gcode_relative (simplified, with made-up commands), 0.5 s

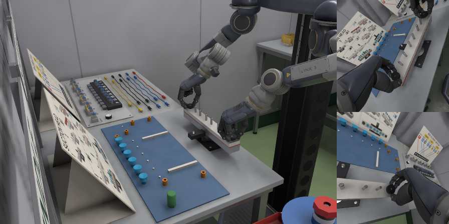R 382 -146 87, 0 -1 -100, 90 -44 0, 18, tips 3 31 122, 23 67 124, 3 61 125, -10 43 56, -22 42 50. L 384 145 88, 0 0 -100, -80 60 0, 20, tips 26 -28 124, 24 -67 126, 4 -59 123, -10 -43 56, -22 -42 51. Base. Camera 946 847 625, -38 -81 -45, -90 44 -3

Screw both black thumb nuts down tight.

T1 G91 G1 X-0.9 Y-0.6 Z0.1 A0.0 B0.0 C0.0 S44.3
T1 M100 (thumb) 9.3 -14.1 1.7
T1 M100 (index) 1.0 6.4 0.8
T1 M100 (middle) 2.8 13.2 0.1
T1 M100 (ring) 0.2 -2.3 7.1
T1 M100 (little) 0.6 -3.2 7.7
T2 G91 G1 X-0.3 Y-0.4 Z0.2 A0.0 B0.0 C0.0 S45.5
T2 M100 (thumb) -7.3 9.3 0.1
T2 M100 (index) -0.2 -10.3 -1.2
T2 M100 (middle) 1.1 -15.5 1.8
T2 M100 (ring) 0.3 3.0 5.1
T2 M100 (little) 0.4 2.4 6.0
